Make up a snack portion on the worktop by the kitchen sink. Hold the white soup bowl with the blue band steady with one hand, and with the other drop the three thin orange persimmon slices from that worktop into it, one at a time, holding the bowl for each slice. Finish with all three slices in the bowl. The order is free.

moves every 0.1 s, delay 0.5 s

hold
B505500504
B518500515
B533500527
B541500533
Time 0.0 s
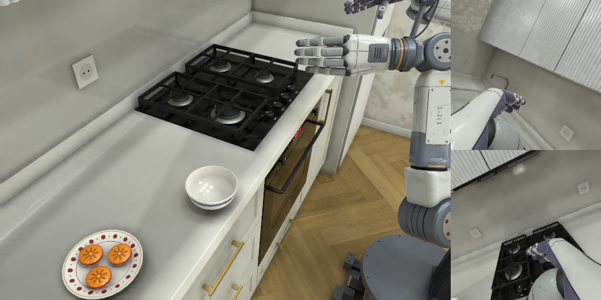C540 R605594527432551447439500579096t515488623i521606624m504606625r487607622l472604602e686616594 L548578425428530563570532564096t515512623i521394624m504394625r487393622l472396602e603642365

B538499530
B525498519
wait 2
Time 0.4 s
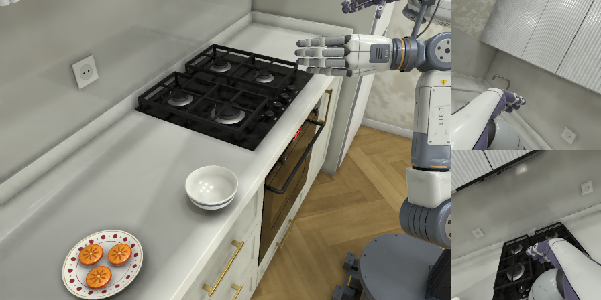C540 R599593526434550445436500577096t515488623i521606624m504606625r487607622l472604602e675616596 L546577422426529560567532567096t515512623i521394624m504394625r487393622l472396602e601642365

hold
hold
hold
hold
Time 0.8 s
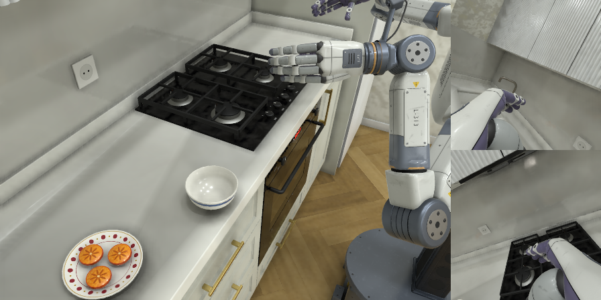C540 R581595527438551440431501573096t515488623i521606624m504606625r487607622l472604602e657616601 L534579420423530556563531571096t515512623i521394624m504394625r487393622l472396602e597642365

hold
hold
hold
hold
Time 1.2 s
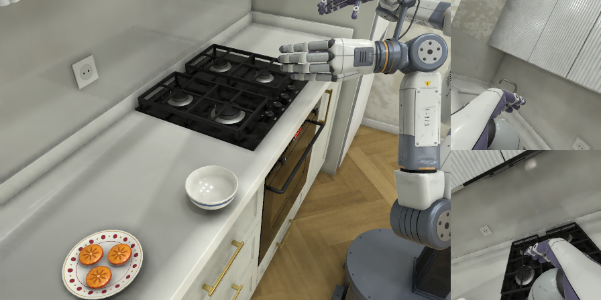C540 R583595526437551441431500573096t515488623i521606624m504606625r487607622l472604602e658616600 L537578419422530556563532571096t515512623i521394624m504394625r487393622l472396602e598642365

hold
R499503500 L499503501
R501508500e500509500 L501508500e500509500
R501515500e500516500 L501515499e499516500
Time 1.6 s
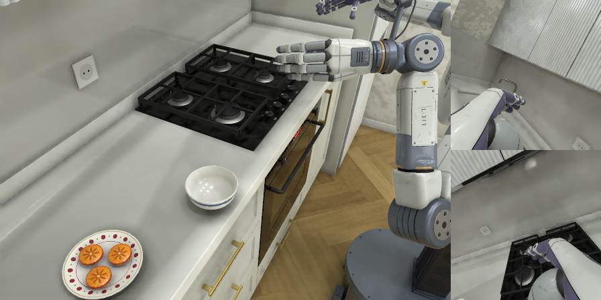C540 R584594526437551441431500573096t515488623i521606624m504606625r487607622l472604602e658616600 L538578419422529556563532571096t515512623i521394624m504394625r487393622l472396602e598642365

R500521500e500522500 L500522500e499521500
R499526500e501525500 L499526500e502526501
R499527500e502525500 L499526500e503527501
R500524500e501522501 L500523500e501524501
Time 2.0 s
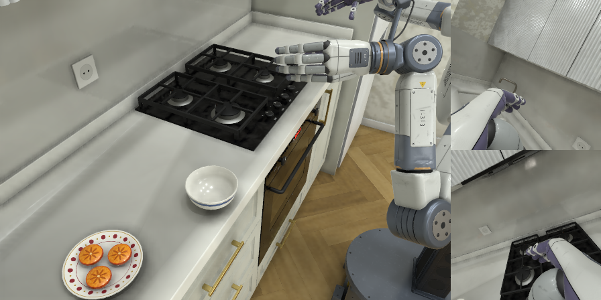C540 R584596526437551441431500573096t515488623i521606624m504606625r487607622l472604602e658617600 L537579419422530556563532571096t515512623i521394624m504394625r487393622l472396602e598643365

R501522500e501522500 L501523500e500523500
R501522500e500522500 L500523500e500522500
R500522500e500522500 L500522500e500522500
R499521500e500521500 L500521500e500521500
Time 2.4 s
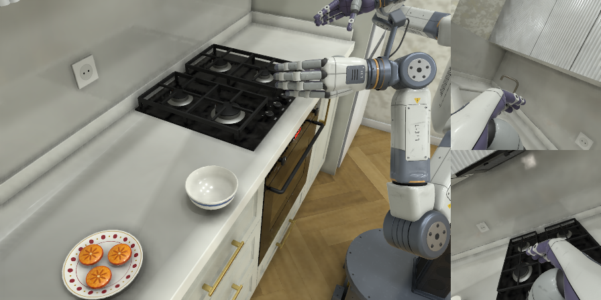C540 R583606526437551441431500573096t515488623i521606624m504606625r487607622l472604602e658627600 L537590419422530556563532571096t515512623i521394624m504394625r487393622l472396602e599654365

R500521500e500521500 L500521500e500521500
R500520500e499520500 L500520500e499520500
R500522500e500522500 L500522500e500521500
R500522500e500522500 L500523500e500522500
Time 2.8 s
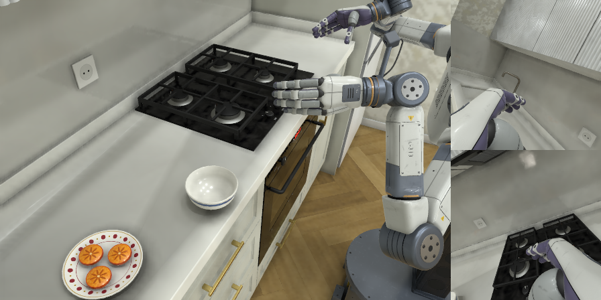C540 R584615526437551441431500573096t515488623i521606624m504606625r487607622l472604602e658636600 L537599419422529556563532571096t515512623i521394624m504394625r487393622l472396602e599663365

R500522500e500522500 L500522500e500522500
R500519500e499520500 L500519500e498518499
R500514500e497517499 L500514500e497512497
R500507500 L500507500
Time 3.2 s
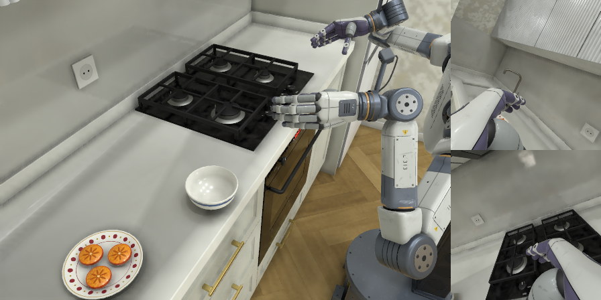C540 R584626526437551441431500573096t515488623i521606624m504606625r487607622l472604602e658645600 L537609419422530556563532571096t515512623i521394624m504394625r487393622l472396602e599672365

hold
hold
hold
hold
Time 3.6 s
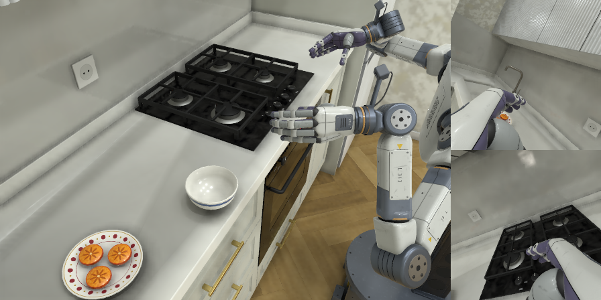C540 R584633526437551441431500573096t515488623i521606624m504606625r487607622l472604602e658654600 L537616419422530556563532571096t515512623i521394624m504394625r487393622l472396602e598680365

hold
hold
Ri501500500r500487501l500497502
Ri502500500m501500500r500460494l502476507
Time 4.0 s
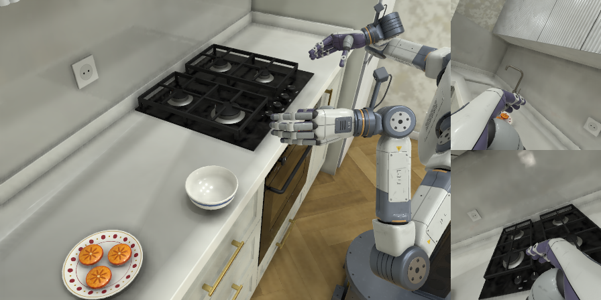C540 R584633526437551441431500573096t515488623i521606624m504606625r487607622l472604602e658654600 L537616419422530556563532571096t515512623i521394624m504394625r487393622l472396602e598680365

Rm502500500r502439468l506444494
Ri502500500r503449451l507439465
Rr502475453l504462454
Rr501495474l501490464
Rl500501488
Rl501500498
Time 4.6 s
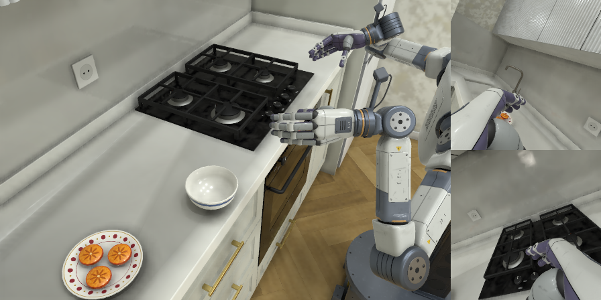C540 R584633526437551441431500573096t515488623i522605624m504606625r487578620l473589608e658654600 L537616419422530556563532571096t515512623i521394624m504394625r487393622l472396602e598680365

Rr500500499l501500498 Lm500503500
Rl501500498 Li498500500m500520498r500513502l500503502
Rl500501497 Li496500500m500547483r501546492l502524507
Li495500500m502556459r502561468l506556494
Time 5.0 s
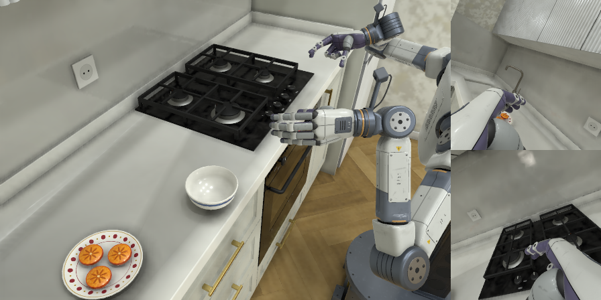C540 R584633526437551441431500573096t515488623i524605624m506606625r490540567l478538563e658654600 L537616419422530556563532571096t515512623i521394624m504394625r487393622l472396602e598680365

Lm502540454r502550450l507561465
Li498500500m502516467r501520456l504538454
Lr501504475l501510464
Ll500500488
Rt500502501i500497501m500498500 Lt500498501i500502501m500500499r501501496l501499495
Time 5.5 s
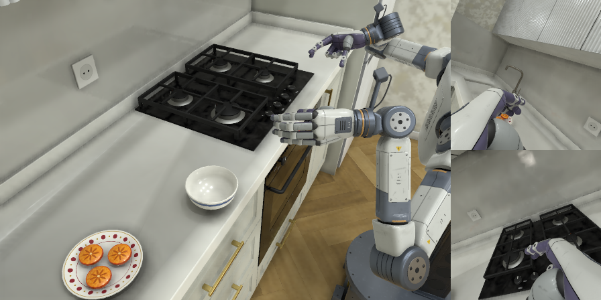C540 R584633526437551441431500573096t515488623i524605624m506606625r490540566l479539560e658654600 L537616419422530556563532571085t515512623i518395624m504429616r488425620l473411608e598680365

R499500500503498502500t500505502i500495502 L496503500499498501500t500495501i500504501
R497499500508494504500t500501500i500497501 L490507501498496502500t500493501i500506501r500500499
R495500500514490507500t500507501i500495500m500495500 L485512502496494501500t500493501i500507501
R494500501517488509500t500508501i500496500m500493500 L482515503495492500500t500493500i500507500
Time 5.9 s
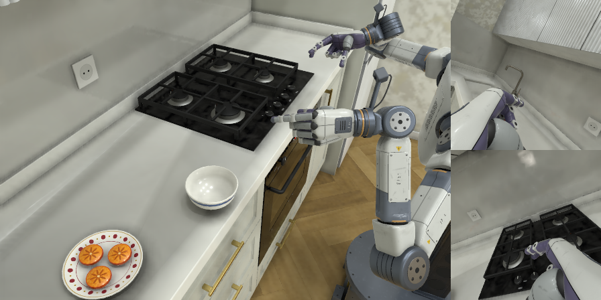C540 R584633526437551441431500573096t515488623i524605624m506606625r490540566l478539559e658654600 L537616419422530556563532571072t515512623i516395624m506457575r490460568l478462562e598680365

R493500501521485510500t500512501i500493499m500488500 L481518506493491499500t500490500i500506500
R492500500524483512500t500509500m500493500 L480522510491490497500i500507500
R492502500526482513500m500489500 L479526514489490494500t499493499i499506500
R493503501526481514500t500504498i500494499 L479529518487490492500t499495500i499508500
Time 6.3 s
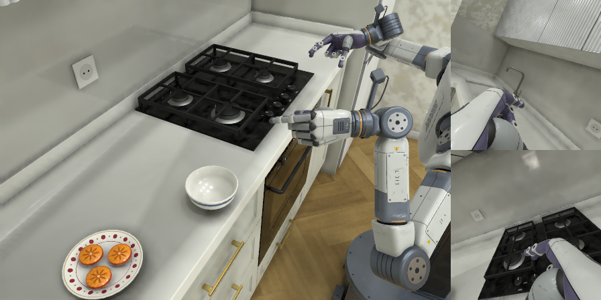C540 R583633526439553441427492568096t515490624i524600626m506604625r490540566l478539559e660655601 L534618419420529552560534573064t515507624i516400625m506457575r490460566l479461560e598681365

R493504500526481514500t500509500i500490500m500489500 L481531521485491489500t500498500i500502500
R493505500525481513500t500510500i500495500m500496500r500501499 L485532524483493487500t501486500i501514500m500500498r500500498l500500498
R495504500518487510500t500501500r500501500e512487505 L491523518487496490500t500496500i500505500m500500499r499500500l500500499
R498501500508494505500t500503500i500498500m500497500e512480506 L497511508t500497500i500505500r500500501
